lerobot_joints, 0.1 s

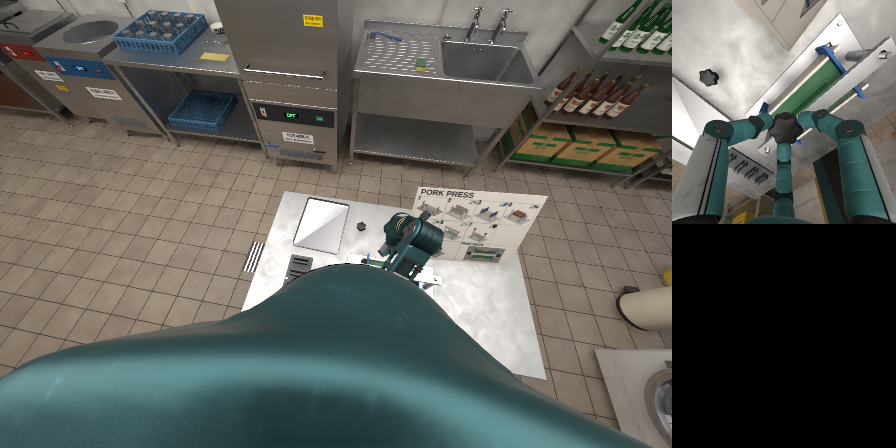R joints 29 5 125 26 -98 148, 401 -120 197, 0 0 -100, -97 -25 0, 34, tips 0 -24 152, 24 14 152, -21 12 152. Torso joints 838. Base. Camera 94 11 865, 47 8 -88, 17 -99 0
{"j1.pos": 28.6, "j2.pos": 5.0, "j3.pos": 125.1, "j4.pos": 26.2, "j5.pos": -97.6, "j6.pos": 148.4, "grip.pos": 23, "thumb_x.pos": 0.0, "thumb_y.pos": -24.2, "thumb_z.pos": 152.4, "index_x.pos": 24.2, "index_y.pos": 14.0, "index_z.pos": 152.4, "middle_x.pos": -21.3, "middle_y.pos": 12.3, "middle_z.pos": 151.6, "t1.pos": 838.0, "forward.pos": 0.0, "left.pos": 0.0, "turn_left.pos": 0.0}

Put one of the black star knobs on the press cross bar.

{"j1.pos": 35.3, "j2.pos": 4.8, "j3.pos": 125.8, "j4.pos": 28.3, "j5.pos": -99.4, "j6.pos": 146.1, "grip.pos": 13, "thumb_x.pos": 1.0, "thumb_y.pos": -12.2, "thumb_z.pos": 148.4, "index_x.pos": 9.2, "index_y.pos": 2.0, "index_z.pos": 145.4, "middle_x.pos": -11.3, "middle_y.pos": 9.3, "middle_z.pos": 148.6, "t1.pos": 838.0, "forward.pos": 0.0, "left.pos": 0.0, "turn_left.pos": 0.0}
